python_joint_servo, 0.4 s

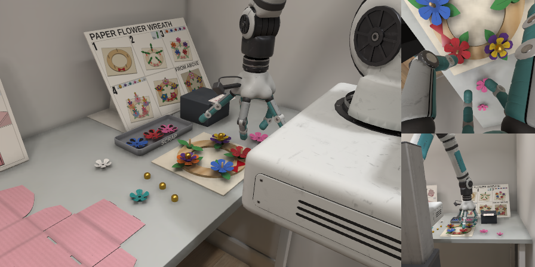R joints 32 23 134 0 24 46, 373 -199 77, 0 0 -100, 20 -98 0, 66, tips 0 -41 147, 113 -37 129, 24 33 146, -24 33 146, -111 -36 131. Torso joints 705. Base. Camera 16 496 442, 53 -72 -45, -80 -60 3
arm.servo_j([0.566, 0.395, 2.332, -0.004, 0.413, 0.809])
arm.gripper.move(0.066)
arm.move_thumb(0.000, -0.041, 0.147)
arm.move_index(0.113, -0.037, 0.129)
arm.move_middle(0.024, 0.033, 0.146)
arm.move_ring(-0.024, 0.033, 0.146)
arm.move_little(-0.111, -0.036, 0.131)
torso.move(0.705)
base.move(0.000, 0.000, 0.000)

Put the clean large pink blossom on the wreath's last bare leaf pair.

arm.servo_j([0.708, 0.483, 2.158, 0.003, 0.500, 0.760])
arm.move_middle(0.024, 0.033, 0.147)
arm.move_ring(-0.024, 0.033, 0.147)
arm.move_little(-0.112, -0.037, 0.130)
